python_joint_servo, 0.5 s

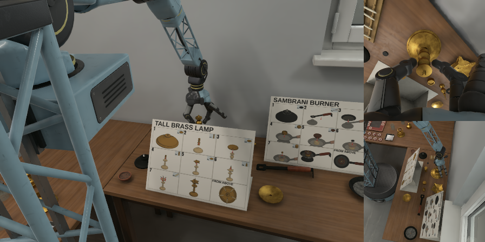R joints 4 85 -9 64 16 32 41, 834 -116 138, 0 -1 -100, 51 -86 1, 37, tips 0 -31 176, 30 125 157, 0 29 178, -30 125 156. Torso joints 880. Camera -279 -336 805, 83 23 -50, 22 -97 -7
arm.servo_j([0.063, 1.483, -0.151, 1.110, 0.275, 0.561, 0.721])
arm.gripper.move(0.037)
arm.move_thumb(0.000, -0.031, 0.176)
arm.move_index(0.030, 0.125, 0.157)
arm.move_middle(0.000, 0.029, 0.178)
arm.move_ring(-0.030, 0.125, 0.156)
torso.move(0.880)

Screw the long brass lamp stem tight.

arm.servo_j([0.128, 1.478, -0.036, 1.107, 0.062, 0.557, 0.229])
arm.move_thumb(0.000, -0.031, 0.175)
